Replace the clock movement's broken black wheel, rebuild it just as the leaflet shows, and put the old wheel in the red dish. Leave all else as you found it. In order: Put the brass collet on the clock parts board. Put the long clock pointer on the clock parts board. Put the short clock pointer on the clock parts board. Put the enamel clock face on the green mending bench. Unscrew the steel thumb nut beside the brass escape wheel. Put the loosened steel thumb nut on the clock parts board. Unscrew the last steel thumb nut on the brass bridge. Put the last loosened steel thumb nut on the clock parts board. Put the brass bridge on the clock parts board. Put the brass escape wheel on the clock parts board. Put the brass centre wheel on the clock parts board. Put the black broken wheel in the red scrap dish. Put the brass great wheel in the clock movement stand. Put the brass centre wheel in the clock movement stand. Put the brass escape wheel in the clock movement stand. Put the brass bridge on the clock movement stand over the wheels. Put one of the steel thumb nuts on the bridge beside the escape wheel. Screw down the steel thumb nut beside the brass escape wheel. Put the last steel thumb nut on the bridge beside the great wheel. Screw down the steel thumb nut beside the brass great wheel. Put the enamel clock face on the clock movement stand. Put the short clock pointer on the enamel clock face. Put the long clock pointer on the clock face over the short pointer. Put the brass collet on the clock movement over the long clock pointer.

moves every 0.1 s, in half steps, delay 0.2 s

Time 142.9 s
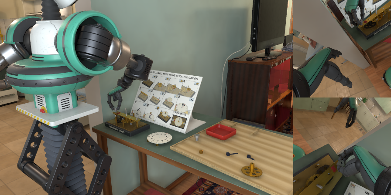C517 R451616599500600502408499538016t516532624i524562626m506564625r490543556l478542551e491547513 L387612595500600500432500427096t515512623i521394624m504394625r487393622l472396602e322557510

R502500501501548498500t500498500i500502500m500502500e544490479
R501500498501566498500t500498500i499502500m500502500
R501502498500570500500t500494500i499507500m500506500r500499502l500499501e542484478
R498502496501570503500t500493500i499508499r500498504l500498504e523508479
R495500497501572503500r500496505l501497504e510528478
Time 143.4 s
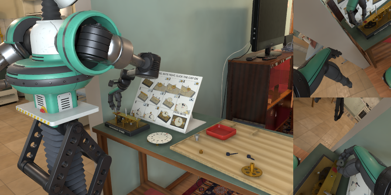C517 R452616599502600502430500572023t516529624i524566626m506567626r490543556l478542551e500545508 L388612595500600500432500427096t515512623i521394624m504394625r487393622l472396602e322557510

R496498500502574501500i500502500m501502500r500498506l501499505
R497500501500576500500t499499500i500499500r500500504
R499498502500576500500t499503500m500497500r500500505l500500504
R499498502502576501500t500505500i500495500m500494500r500500503
R498500499503576499500
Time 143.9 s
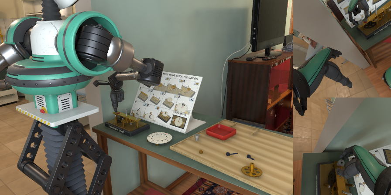C517 R451616598500600501491499600035t515522624i523572625m506572626r490540563l479540557e502550504 L388611595500600500432500427096t515512623i521394624m504394625r487393622l472396602e322558510

R498500499501576498500t500504500i500496500m500494500
R498500499498574499500t500503500i500495500m500494500e440510526
R498500499498560499500t500503500m500497499
R498500499498540499500t500503500i500495500m500500499
R499502497498506499500t500504500i500495500
